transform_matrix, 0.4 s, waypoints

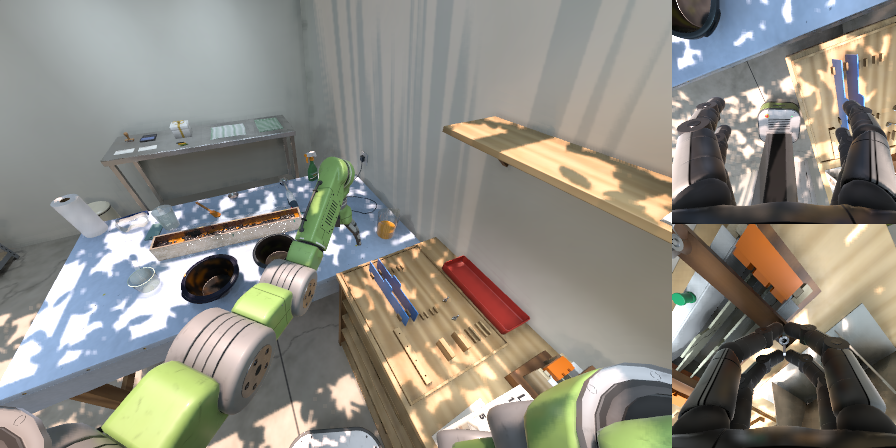R 11 -667 156, 0 0 -100, -92 39 0, 0, tips 19 -7 147, 18 8 147, -18 8 147, -18 -7 147. L 635 -38 291, 0 0 -100, 0 -100 0, 126, tips 18 74 147, 18 -74 147, -18 -74 147, -18 74 147. Base. Camera 116 -8 850, 73 -4 -68, -6 -100 0
right matrix: -0.385 -0.923 -0.005 0.011 -0.923 0.385 0.001 -0.667 0.001 0.005 -1.000 0.156; gripper: 0.000; thumb: 0.019 -0.007 0.147; index: 0.018 0.008 0.147; middle: -0.018 0.008 0.147; ring: -0.018 -0.007 0.147
left matrix: 1.000 0.000 -0.002 0.635 0.000 -1.000 0.002 -0.038 -0.002 -0.002 -1.000 0.291; gripper: 0.126; thumb: 0.018 0.074 0.147; index: 0.018 -0.074 0.147; middle: -0.018 -0.074 0.147; ring: -0.018 0.074 0.147
base: 0.000 0.000 0.000

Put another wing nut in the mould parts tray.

right matrix: -0.385 -0.923 -0.005 0.011 -0.923 0.385 0.000 -0.667 0.001 0.004 -1.000 0.158; thumb: 0.019 0.002 0.142; index: 0.018 -0.005 0.140; middle: -0.018 -0.005 0.140; ring: -0.018 0.005 0.141
left matrix: 1.000 0.000 -0.001 0.635 0.000 -1.000 0.001 -0.038 -0.001 -0.001 -1.000 0.291
